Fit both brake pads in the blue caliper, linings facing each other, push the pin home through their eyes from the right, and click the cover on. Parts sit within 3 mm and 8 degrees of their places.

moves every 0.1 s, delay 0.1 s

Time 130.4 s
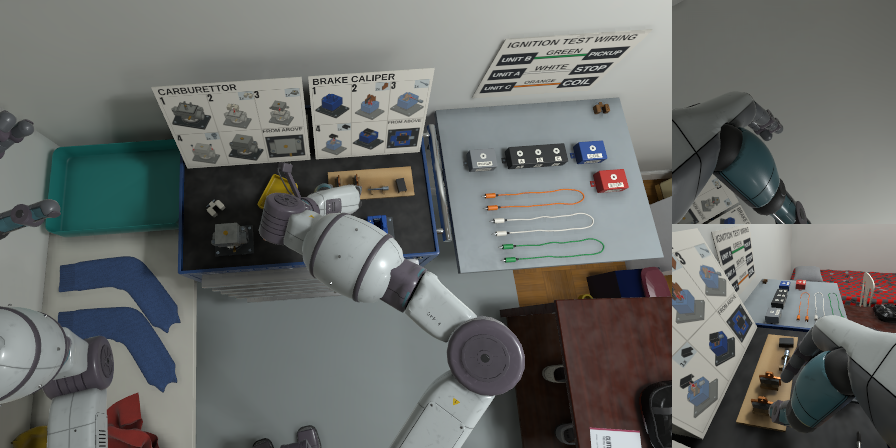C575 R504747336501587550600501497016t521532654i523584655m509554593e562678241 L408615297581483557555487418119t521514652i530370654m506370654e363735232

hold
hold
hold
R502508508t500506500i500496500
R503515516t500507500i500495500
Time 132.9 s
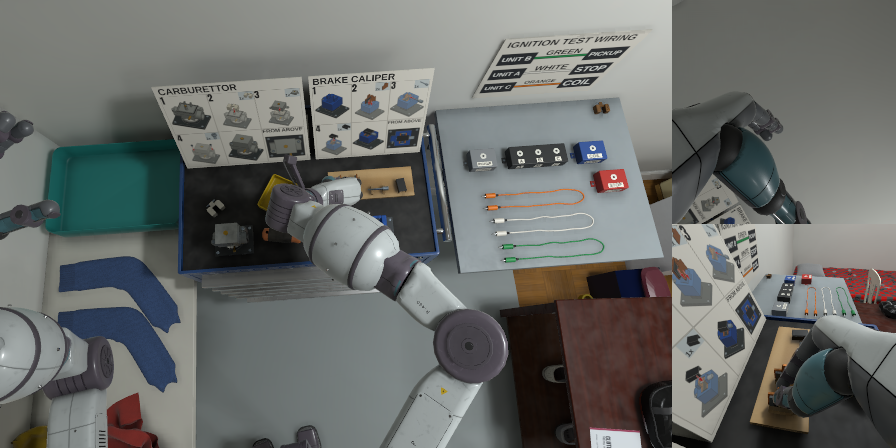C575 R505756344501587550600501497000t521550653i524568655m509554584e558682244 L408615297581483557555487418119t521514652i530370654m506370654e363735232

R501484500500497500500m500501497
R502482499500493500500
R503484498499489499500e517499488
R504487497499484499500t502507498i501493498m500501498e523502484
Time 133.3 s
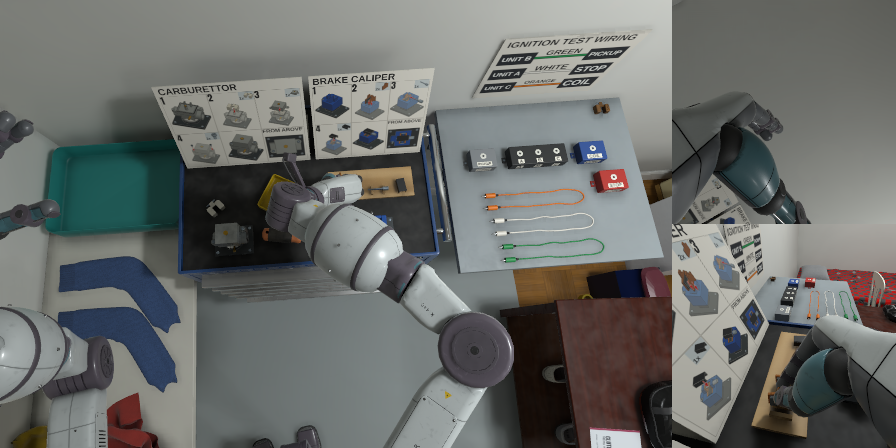C575 R505751344499587550600501501000t521550653i525568655m509555580e560680242 L407615297581483557555487418119t521514652i530370654m506370654e363735232

R504488498500481499500t502504499i501495499m500501500
R504487498500480500500i501494498m500500502
R504487498500480500500t502506498
R504487497500480499500t502507498i501492497m500500501
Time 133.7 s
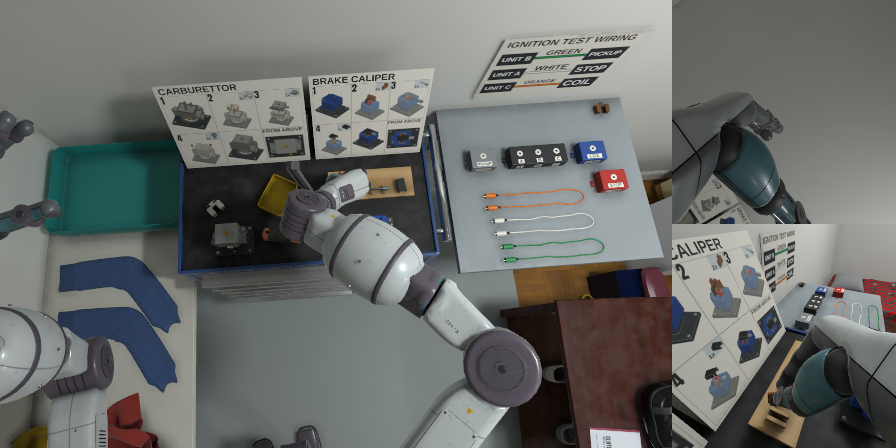C575 R506745343488587547597500526000t521550654i525568656m509555580e570680235 L408615297581483557555487418119t521514652i530370654m506370654e363735232

R505488497500480499500t502509497m500500499
R505489497500480500500t502509497i502491497m500501498
R506490497500480500500t502510497i502490497
R505491496500479500500
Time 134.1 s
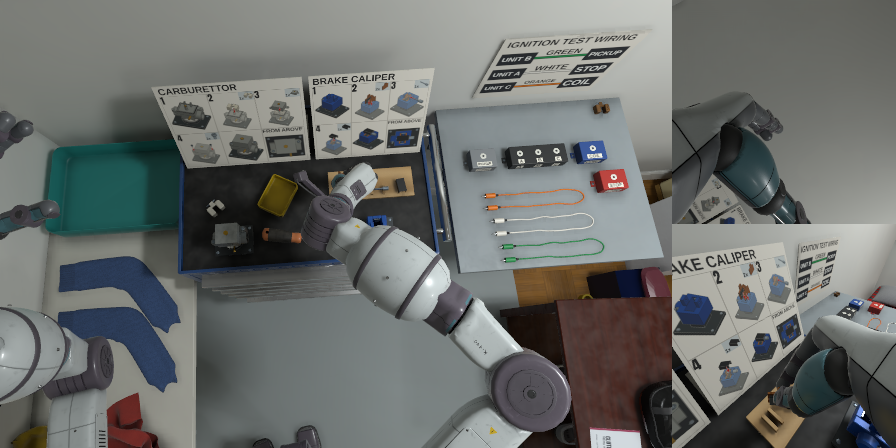C575 R507741342477588541586498551000t521550653i525568655m509555580e579681227 L407615297581483557555487418119t521514652i530370654m506370654e363735232

R506491495500479499500m500500499
R507492495500480499500
R507493494500480500500
R507495494500480500500
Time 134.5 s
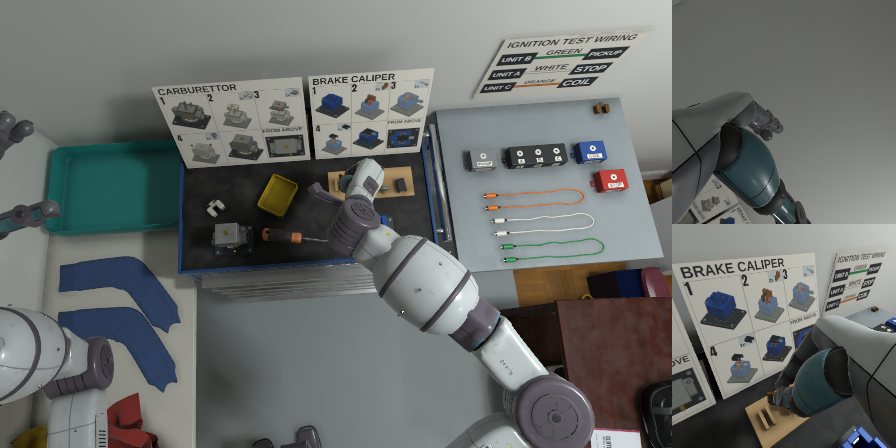C575 R509737339468589533568497574000t521550653i525568655m509556579e588684218 L408615297581483557555487418119t521514652i530370654m506370654e363735232

R508495494501480500500
R508496493501480500500
R509497492500480500500
R508497492500479500500e512515485
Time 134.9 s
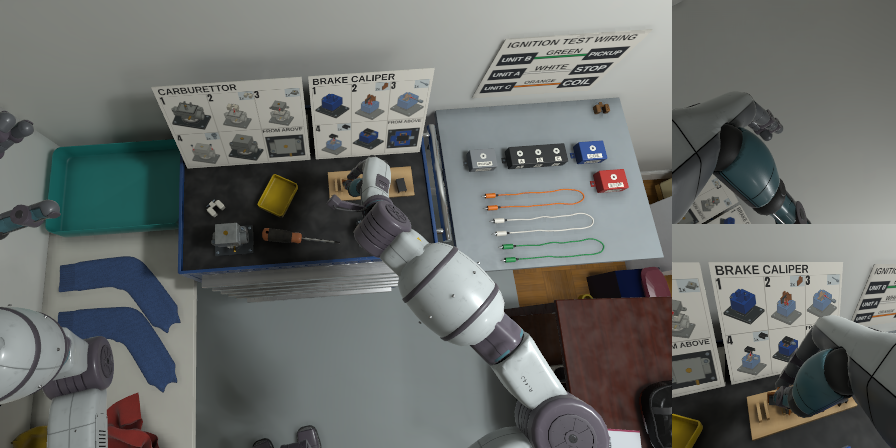C575 R512735336461589523544496590000t521550653i525568655m509556579e594689210 L408615297581483557555487418119t521514652i530370654m506370654e363735232

R508498492500479500500
R508499493500480500500
R508498493501480500500
R508498492501480500500
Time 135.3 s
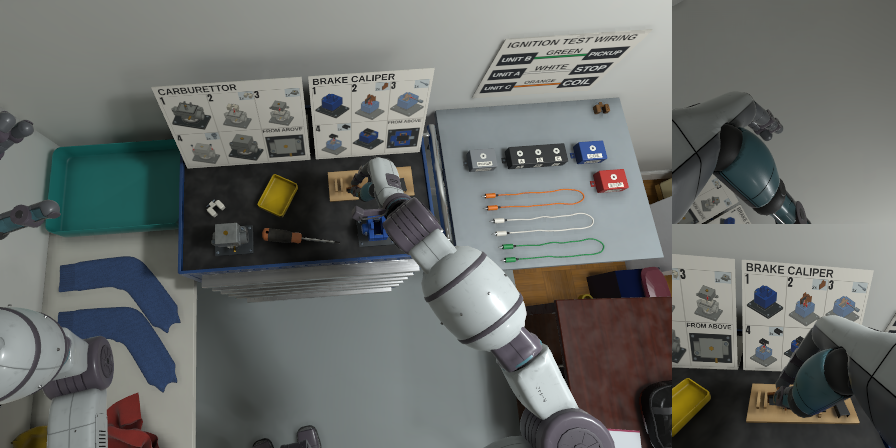C575 R514734333457590511517496599000t521550653i525568655m509556579e598693205 L408615297581483557555487418119t521514652i530370654m506370654e363735232

R507498492500480500500
R507498492500480500500
R507500492500480499500t503510497
R507500492501480499500
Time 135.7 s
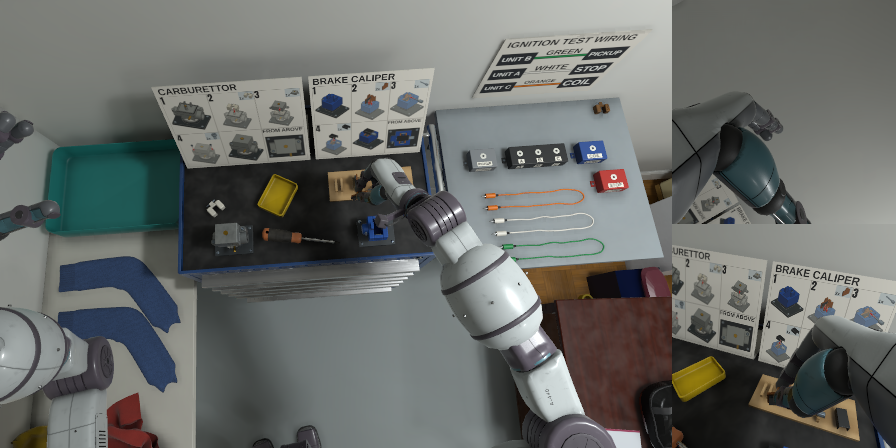C575 R517733329456590500489495599000t521550653i525568655m509556579e600695203 L408615297581483557555487418119t521514652i530370654m506370654e363735232

R507499492501480500500
R507500492500480500500
R506501492500479500500
R505500493500479500500
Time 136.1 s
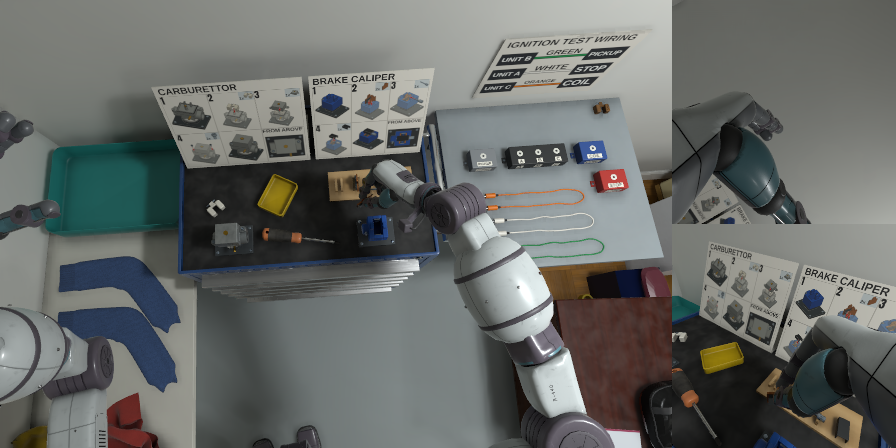C575 R520733325459591489461493592000t522550653i525568655m509556579e599696204 L408615297581483557555487418119t521514652i530370654m506370654e363735232

R505501494500480500500
R505500494500480500500
R505501493500480499500
R504501494501480499500
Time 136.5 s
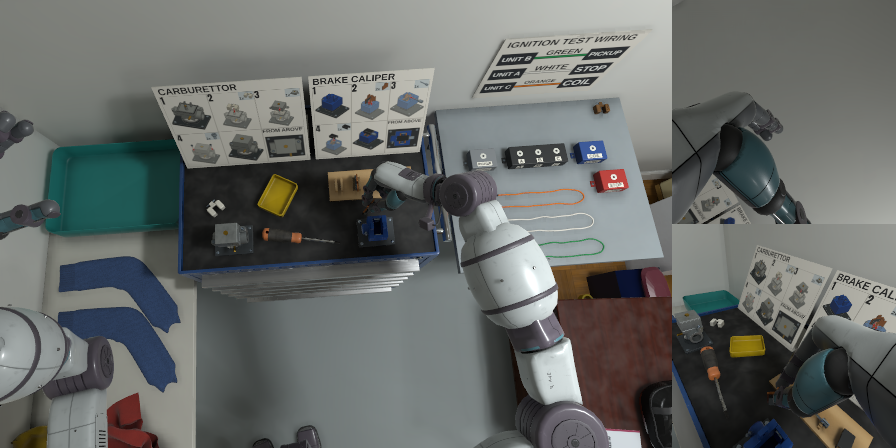C575 R523734322464591479437492577000t522550653i525568655m509556579e596695208 L408615297581483557555487418119t521514652i530370654m506370654e363735232

R504502494501480500500
R503502494500479500500e486501521
R503501495500479500500e485500520
R502502496500480500500
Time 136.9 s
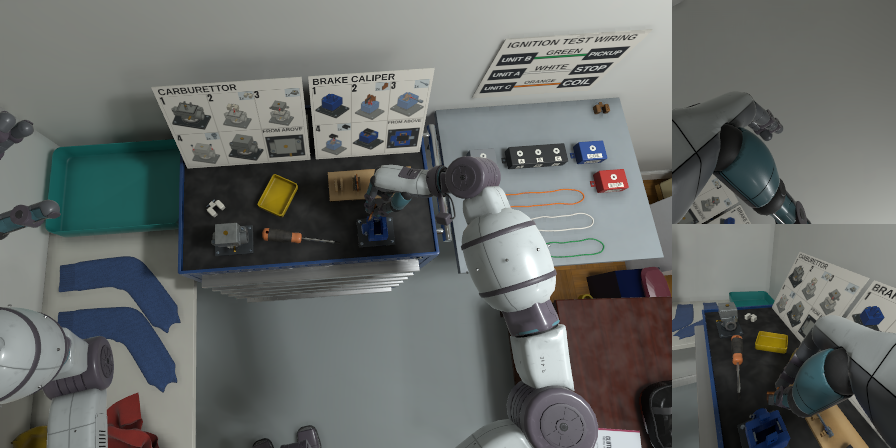C575 R525734319471591472418491556000t522550653i525568655m509556579e592694215 L408615297581483557555487418119t521514652i530370654m506370654e363735232

R503502496500480500500
R502502495500480499500
R502502495500480499500
R502501495500481499500
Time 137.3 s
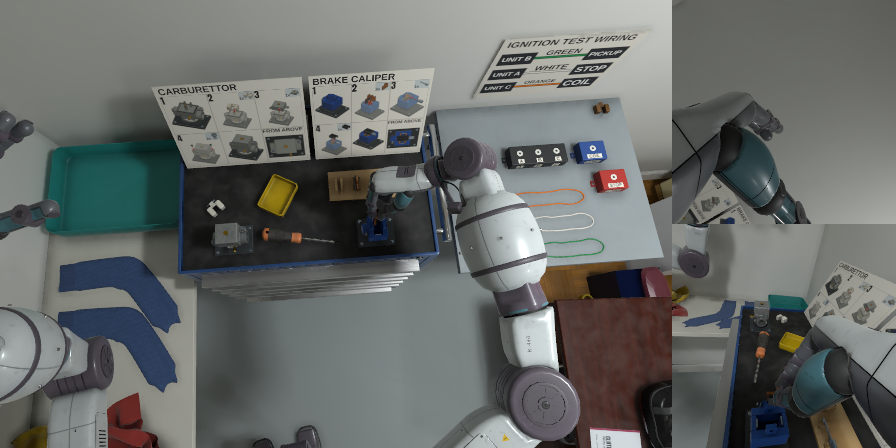C575 R526735317479592466405490531000t522550653i525568655m509556579e586693222 L408615297581483557555487418119t521514652i530370654m506370654e363735232

R502502496500483499500
R502502497500487499500
R501501498500490499500
Rt504508498i501492497
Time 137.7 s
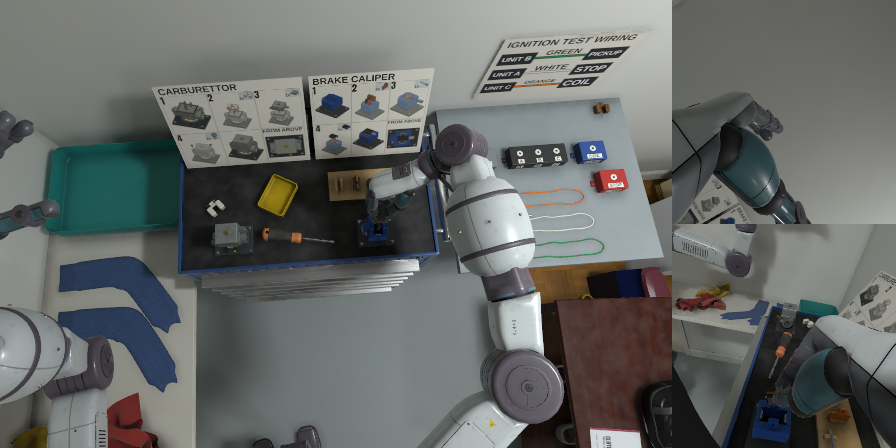C575 R528735315488592463401490508000t522550653i525568655m509556579e580692228 L408615297581483557555487418119t521514652i530370654m506370654e363735232

Rt502506498i500495498
R500500499499500500500t501505499m500499502
Rm500499503
Rm500499504
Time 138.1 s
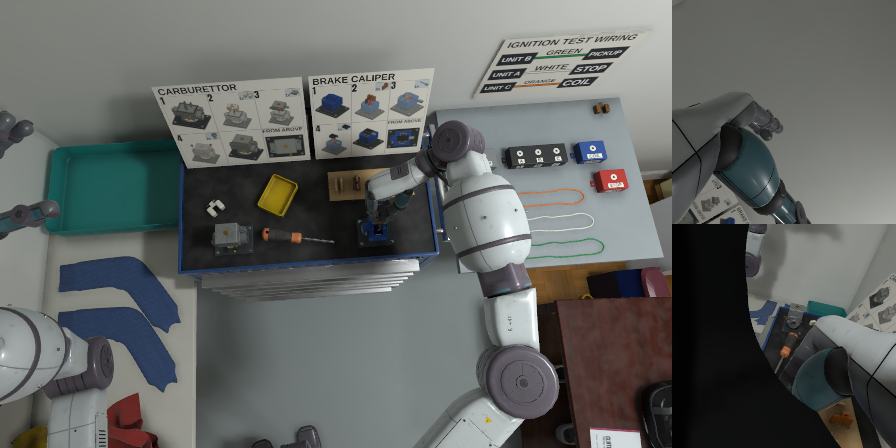C575 R528735314490592463401490503000t522550653i524568655m509556579e579692230 L408615297581483557555487418119t521514652i530370654m506370654e363735232

hold
hold
R498500499 B500498500
R497500498 B501496500
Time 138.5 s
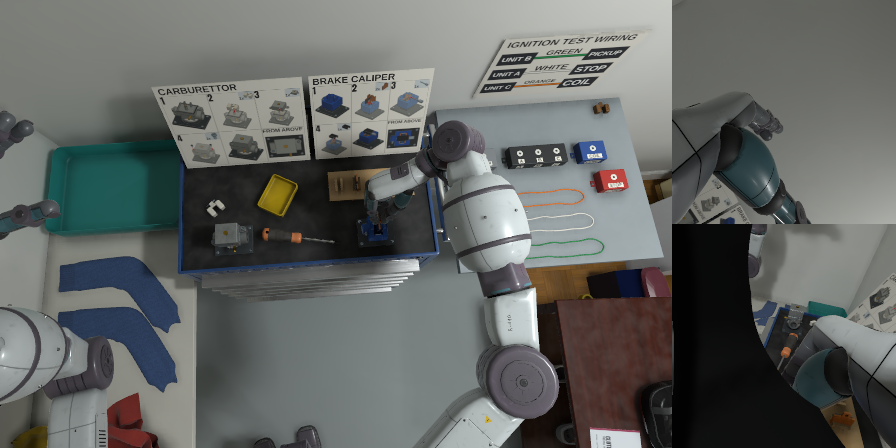C575 R528735314490592462401490503000t522549654i525568655m509555583e579692230 L408615297581483557555487418119t521514652i530370654m506370654e363735232

R496500498 B501494500
R495501498 B501493500
R493501497 B501492500
R492500495 B502491500
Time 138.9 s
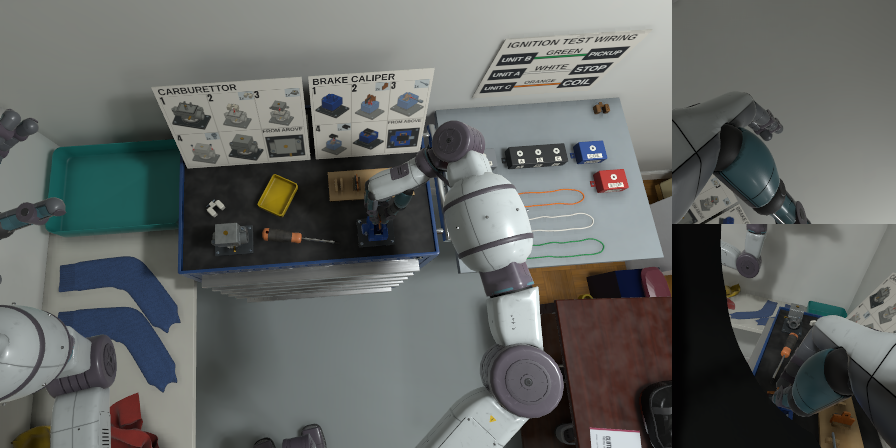C575 R528736314490592462401490503000t522549654i525568655m509555583e581692230 L410615298581483557555487418119t521514652i530370654m506370654e365735233

R490499495 B502490500
R489499495 B503488500
R488500495 B503487500
R488500494 B503486500
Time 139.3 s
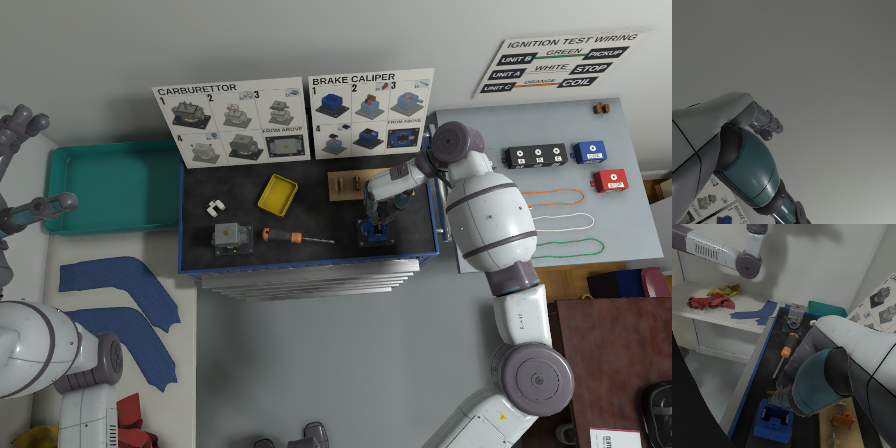C575 R528735314490592462401490503000t522549654i525568655m509555583e586692231 L413615300581483557555487418119t521514652i530370654m506370654e368735234

R487501494 B502485500
R486500493 B502484500
R486500493 B503484500
R486499493 B503484500
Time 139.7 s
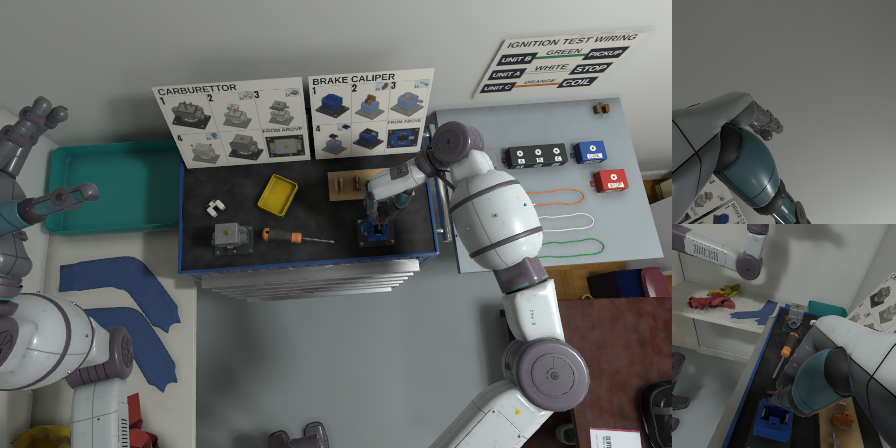C575 R528736314490592462401490503000t522549654i525568655m509555583e592691233 L419615303581483557555487418119t521514652i530370654m506370654e374735237

R484500493 B503483499
R484500493 B503482500
R485500492 B504482500
R485500492 B504483500
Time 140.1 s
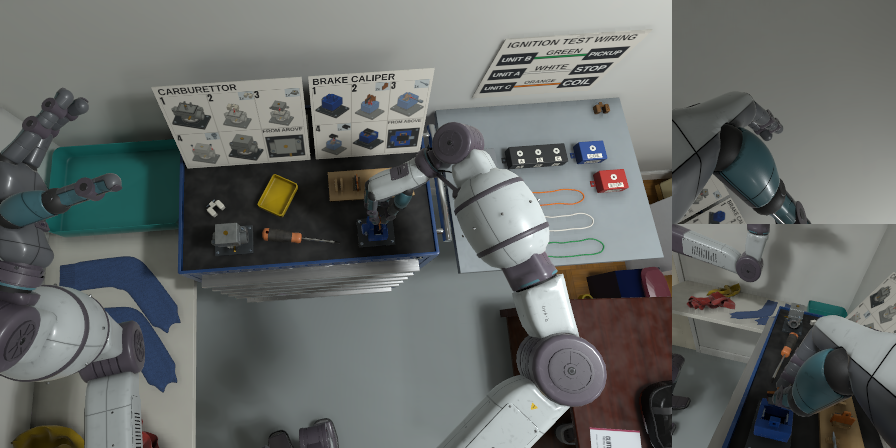C575 R528736314490592462401490503000t522549654i525568655m509555583e599691235 L425615306581483557555487418119t521514652i530370654m506370654e380735240

R484500493 B503483499
R484499493e501504500 B503483500
R485499492e501503500 B503483500
R486500492 B503484500
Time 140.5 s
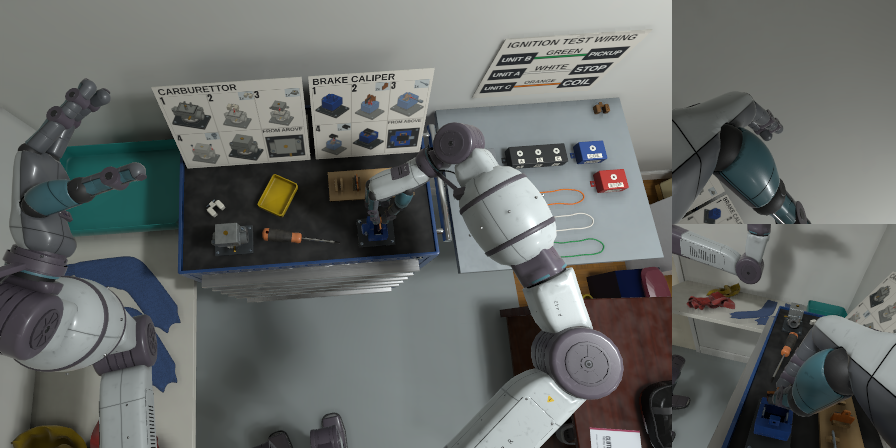C575 R528735314490592462401490503000t522549654i525568655m509555583e606691238 L432615309581483557555487418119t521514652i530370654m506370654e387735243

R486500493 B503485500
R486500494 B503486500
R487499494 B502486500
R489500495 B502487500
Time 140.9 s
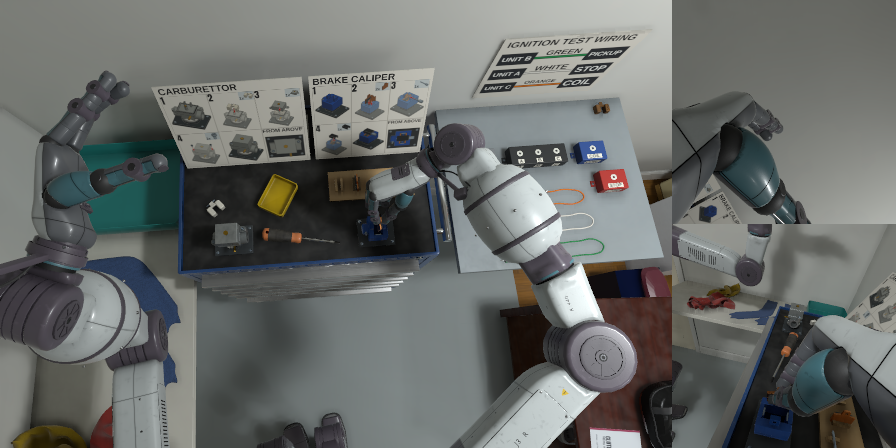C575 R528736314490592463401490503000t522549654i525568655m509555583e612691240 L437615311581483557555487418119t521514652i530370654m506370654e393735246

R491500495 B502488500
R491500496 B502490500
R491499496 B502491500
R492499496 B501493500
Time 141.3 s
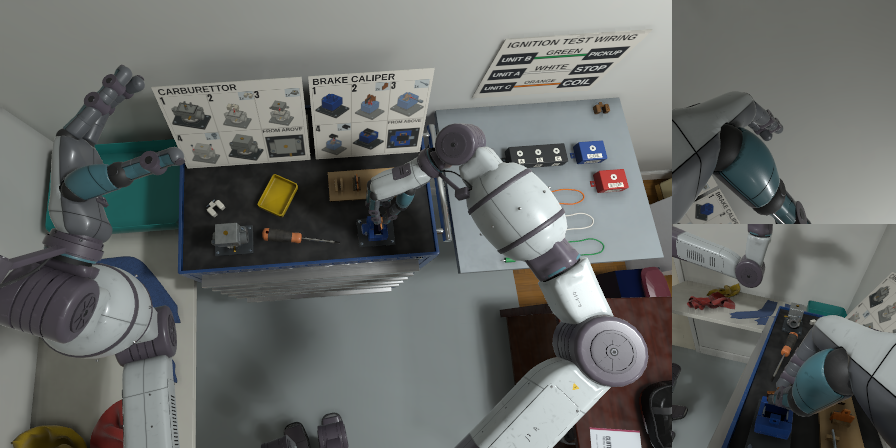C575 R529736314490592463401490503000t522549654i525568655m509555583e617691243 L443615314581483557555487418119t521514652i530370654m506370654e397735248

R494499497 B501494500
R496500498 B501496500
B501497500
hold
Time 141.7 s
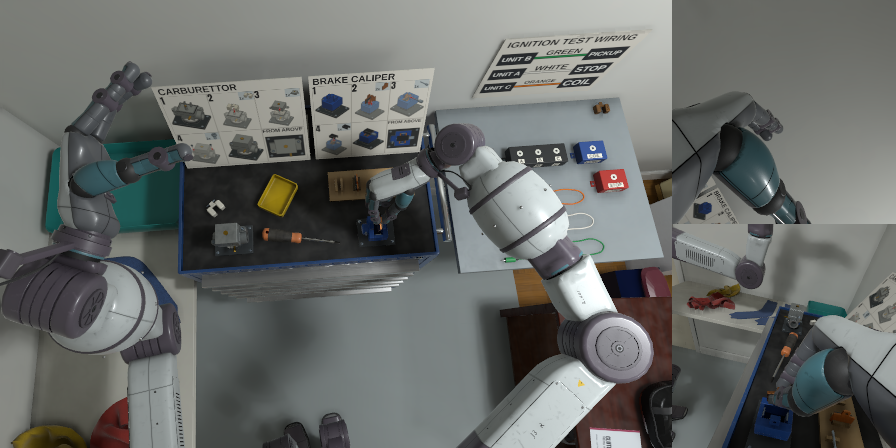C575 R529735314490592463401490503000t522549654i525568655m509555583e619690244 L445615315581483557555487418119t521514652i530370654m506370654e399735249

R499500499
hold
hold
hold
